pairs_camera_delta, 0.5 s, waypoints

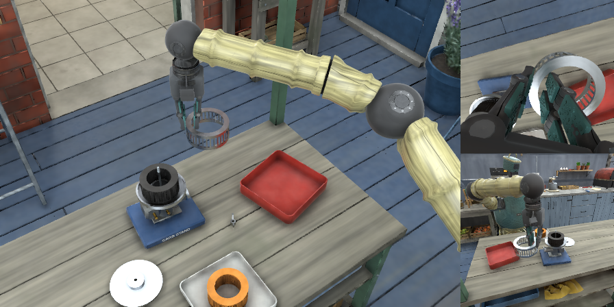R -105 -91 1239, -1 71 71, 100 -3 5, 21. Base. Camera 1808, 0 -70 -71

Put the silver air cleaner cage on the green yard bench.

position x=+0 y=+78 z=+79 rotation rx=+0.1 ry=+0.1 rz=+0.1 grip=-21 | base forward=+0 left=+0 turn_left=+0.0
